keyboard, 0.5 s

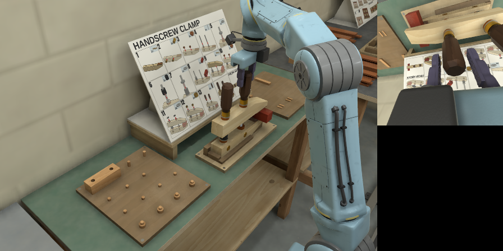R 178 443 888, 0 100 0, -66 0 -75, 43. Base. Camera 665, 0 57 82, 100 0 0

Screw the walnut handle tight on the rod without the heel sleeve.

> a20 w2 q57
